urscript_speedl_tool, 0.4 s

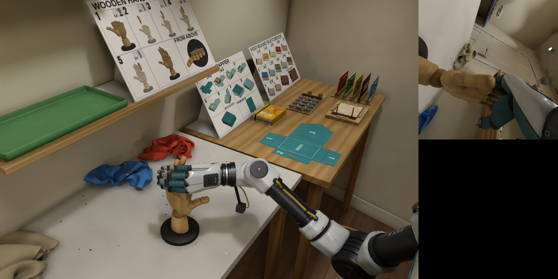R -100 570 781, -82 14 56, -58 -16 -80, 70, tips 15 5 124, 21 89 125, 4 89 126, -13 90 122, -27 90 109. Base. Camera 761, 0 50 87, 100 0 0

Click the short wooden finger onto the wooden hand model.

speedl(in_tool([-0.006, 0.019, -0.092, 0.00, 0.00, 0.00]), a=5)
rq_move(55)
set_thumb([0.000, -0.013, 0.000])
set_index([0.000, 0.013, 0.000])
set_middle([0.000, 0.013, 0.001])
set_ring([0.000, 0.012, 0.000])
set_little([-0.002, 0.008, -0.005])
set_base([0.000, 0.000, 0.000])
